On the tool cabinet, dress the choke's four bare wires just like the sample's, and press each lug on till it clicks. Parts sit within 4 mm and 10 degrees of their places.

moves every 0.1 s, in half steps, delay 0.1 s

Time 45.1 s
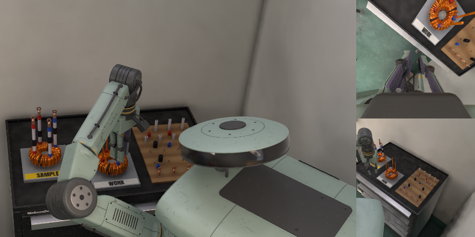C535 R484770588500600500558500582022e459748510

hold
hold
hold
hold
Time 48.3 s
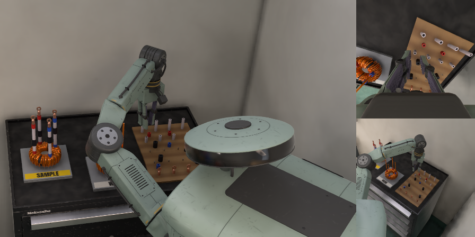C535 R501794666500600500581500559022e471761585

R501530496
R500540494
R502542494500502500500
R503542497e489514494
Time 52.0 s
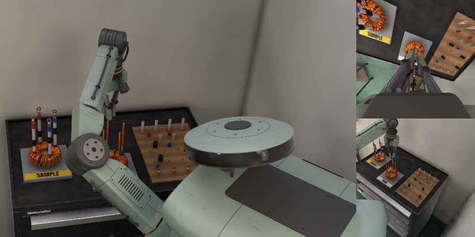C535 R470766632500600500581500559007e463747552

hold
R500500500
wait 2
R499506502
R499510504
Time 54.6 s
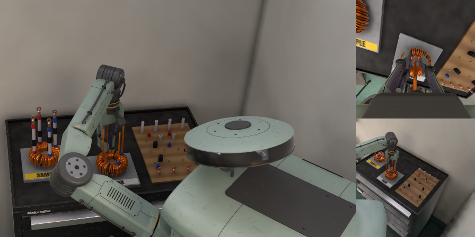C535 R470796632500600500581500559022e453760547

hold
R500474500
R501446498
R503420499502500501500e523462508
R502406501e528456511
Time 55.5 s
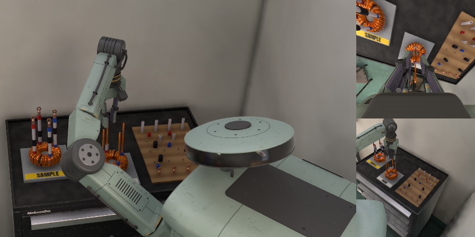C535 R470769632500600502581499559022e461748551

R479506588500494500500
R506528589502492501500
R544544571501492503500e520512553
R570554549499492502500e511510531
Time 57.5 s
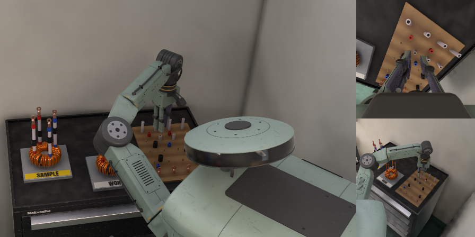C535 R514798668499600500570500572022e477758588

R497534503e492508499
R496544501e487516500
R497542501e487518500
R498534499e491514501
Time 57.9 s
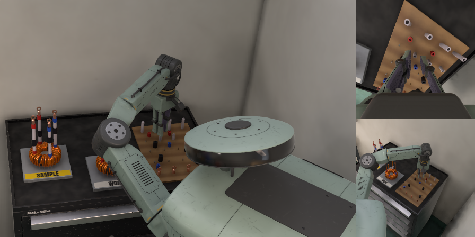C535 R514804668499600500570500571022e475760588

R500524500e494510500
R500510500e498504499
R500502500
hold
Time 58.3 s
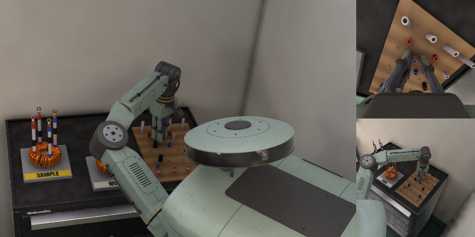C535 R514809668499600500570500571022e474762588

R500500500498498499478
hold
R500500500500500500500
hold
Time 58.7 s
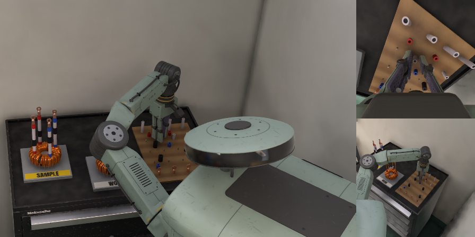C535 R513809668500600499569501572015e474762589

hold
hold
hold
hold
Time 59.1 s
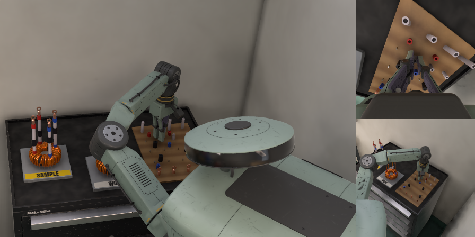C535 R513809668500600500570500572007e474762588

hold
hold
R498476499
R495450496
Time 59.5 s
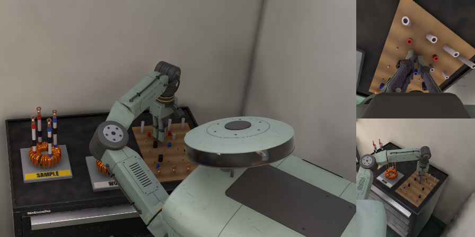C535 R513809668500600500570500572006e474762588

R482428484500502500500
R468422468500504500500
R456422454500506500500e476486465
R449428445498506499500e470488456
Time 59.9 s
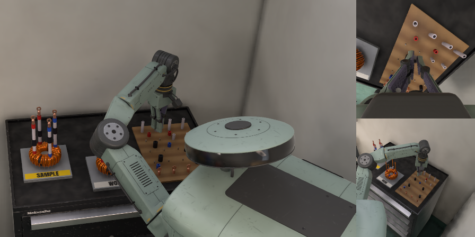C535 R510796665500600500571500571006e474757585

R442432441498506499500
R442432441498508499500
R444430439497508501500
R446434442497506501500
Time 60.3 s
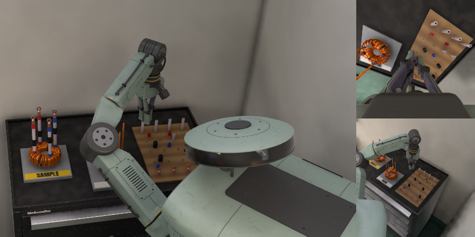C535 R498780652500600501574499567006e468754574

R440440440498506499500e487476445
R435450436500508500500e487470432
R431470429499508502500e480478420
R430488424497506501500e477488418
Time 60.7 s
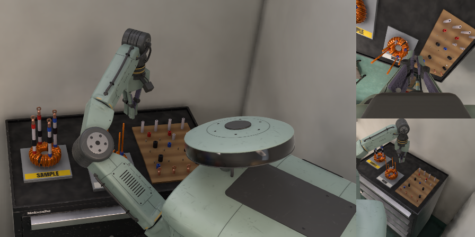C535 R488769641500600500577499564006e465749562

R431498429498506499500e478498421
R437500437e483500431
R454500455498504499500e489500450
R472500472e496498469
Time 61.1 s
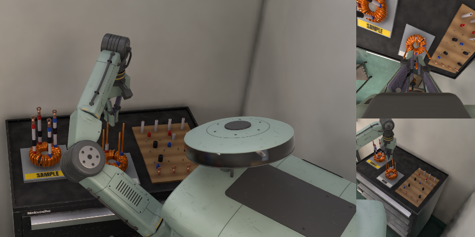C535 R472766624500600501580500560006e460747545

R484500484
R492500491
R497498497
hold
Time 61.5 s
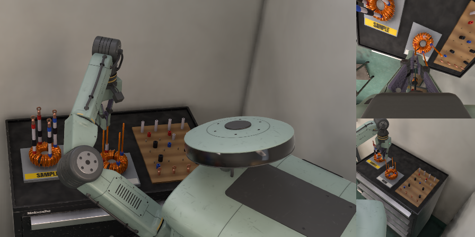C535 R468766619500600500581500559006e460747540

hold
hold
R501506503
R501512504
R501516503
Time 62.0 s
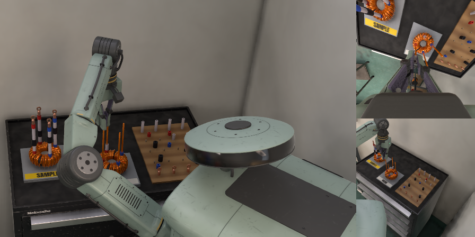C535 R468766619500600500581500559006e460747540

R503516499
R501510498
R500504500
hold
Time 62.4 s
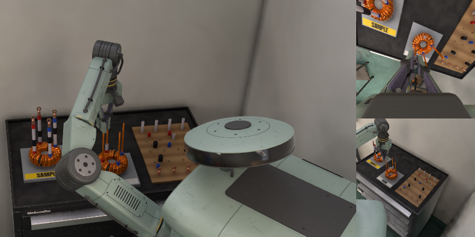C535 R468769619500600500581500559006e459749540

hold
R500520500
R500540500e489514488
R499552502e487518487
R499552502
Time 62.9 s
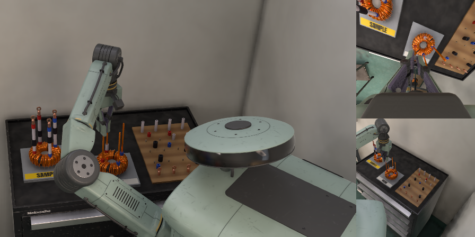C535 R468773620500600500581500559006e457750539

R502556501
R502558501
R502560501
R502556501e487522489
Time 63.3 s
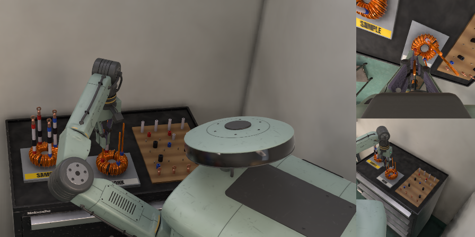C535 R468785620500600500581500559006e454756536

R502544501e491514489
R500530500502500501515
R500516500
hold
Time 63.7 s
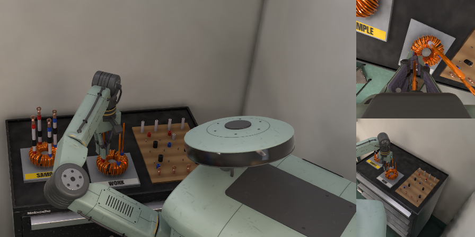C535 R468795620500600500581500559007e452760535

hold
hold
hold
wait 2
R498474499
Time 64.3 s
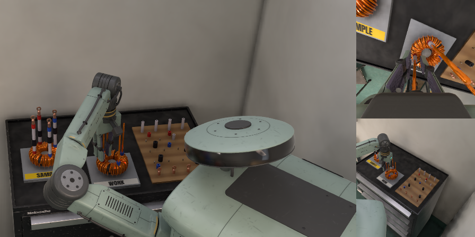C535 R468796620500600500581500559022e452760534

R498446499
R501420498
R501404498e527456515
R497394503e532450523
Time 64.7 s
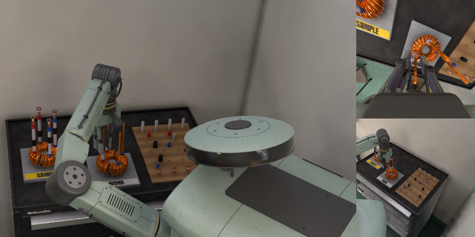C535 R468786619500600501581500559022e454756536

R487400513e534454532
R463436536e528470549
R448480561e521486562
R474518578e516500571
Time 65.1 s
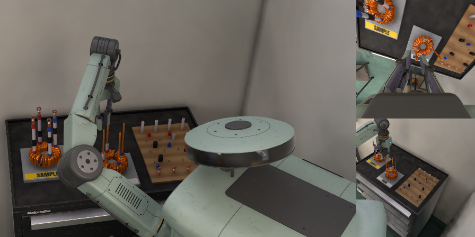C535 R464766623500600501581500559022e460747543

R518540586e512510571
R548548583e511514567
R560552579e513516563
R564554574e515518562
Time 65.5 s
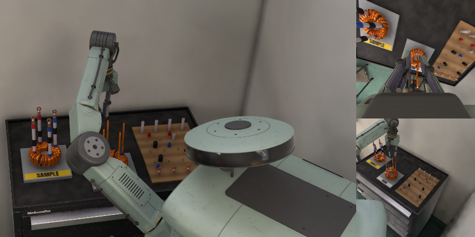C535 R465772640500600500581500559022e463749558

R565554577500502500500e520520566
R564550574e525518565
R564550574e528522566
R561550575e533524566
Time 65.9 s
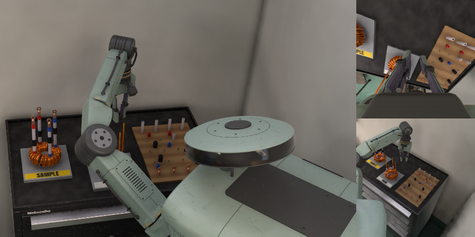C535 R477781654500600499581501558022e467753572

R559550575e539524568
R557548570
R551542561
R540530545
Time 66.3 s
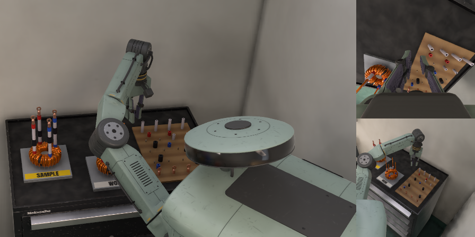C535 R491793671500600499581501558022e475758587

R526518530
R515512518
R508508509
R503504503
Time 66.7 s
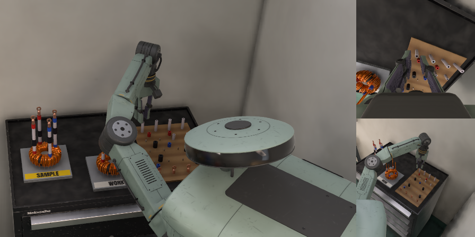C535 R497798679500600499581501558022e480761594

hold
hold
hold
R500514500
